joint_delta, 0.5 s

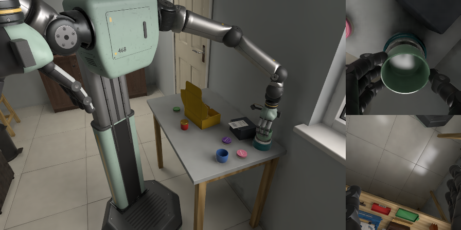R joints -4 131 15 110 -82 42 30, 411 -439 606, 0 0 -100, 0 100 0, 126, tips 0 -75 145, 23 74 147, 0 74 147, -23 74 147. L joints 66 49 -98 55 -59 2 6, 547 482 110, 0 0 -100, 2 100 0, 66, tips 0 45 145, 23 -31 147, 0 -39 147, -23 -31 147. Torso joints 907. Base. Camera 770 -519 788, -56 64 -53, 77 64 -3

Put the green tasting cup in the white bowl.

L472466495442528516484485t500479497i500512497m500511499r500512498
